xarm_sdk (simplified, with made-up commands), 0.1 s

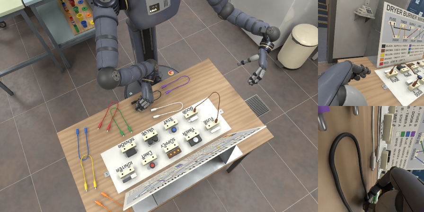R 368 -283 14, 1 -80 -60, 100 1 0, 0, tips 15 37 125, 16 59 127, 6 43 71, -10 40 63, -21 39 57. L 539 236 139, -15 -79 -59, -96 25 -9, 96, tips 15 12 123, 21 -106 124, 4 -106 125, -13 -107 122, -28 -104 102. Camera 941 -442 1131, -42 20 -89, 51 86 -4
right.set_servo_cartesian([368.2, -283.1, 13.7, 179.6, 53.0, 90.5])
right.set_gripper_position(0)
right.move_thumb(14.6, 37.2, 124.6)
right.move_index(15.5, 58.7, 126.7)
right.move_middle(6.4, 43.4, 70.7)
right.move_ring(-9.8, 39.8, 62.8)
right.move_little(-20.5, 39.0, 56.6)
left.set_servo_cartesian([538.9, 235.8, 139.4, -171.5, -53.5, -111.5])
left.set_gripper_position(850)
left.move_thumb(15.0, 12.0, 123.1)
left.move_index(21.1, -105.7, 124.2)
left.move_middle(4.0, -106.2, 125.3)
left.move_ring(-12.5, -106.9, 121.5)
left.move_little(-28.1, -104.4, 102.2)

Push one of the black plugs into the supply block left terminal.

right.set_servo_cartesian([368.3, -283.1, 23.6, 179.7, 52.9, 90.5])
right.set_gripper_position(1)
right.move_thumb(15.6, 45.2, 122.6)
right.move_index(17.5, 48.7, 123.7)
right.move_middle(6.4, 43.4, 68.4)
right.move_ring(-9.8, 39.9, 60.5)
right.move_little(-19.9, 39.0, 54.3)
left.set_servo_cartesian([538.9, 235.9, 139.6, -171.5, -53.4, -111.5])
